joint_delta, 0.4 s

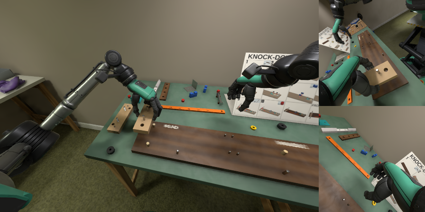R joints 99 63 -82 114 -110 68 -140, 526 -191 155, 1 0 -100, 97 25 1, 52, tips 15 13 124, 21 80 125, 4 80 125, -12 81 122, -28 83 110. L joints 57 43 -34 101 100 -98 -39, 431 140 119, -20 -2 -98, 1 100 -3, 52, tips 15 -13 124, 23 -80 126, 6 -80 126, -10 -43 56, -22 -42 51. Torso joints 230. Base. Head 12 34. Camera 140 18 439, 73 17 -66, 21 -98 -3

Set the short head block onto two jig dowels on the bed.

R502505501507501502502501t500500500i500500500m500500500r500500500l500500500 L498503503508502501505485t501488499i500506500m500507499r500501500l500500500 B496500500 E499500
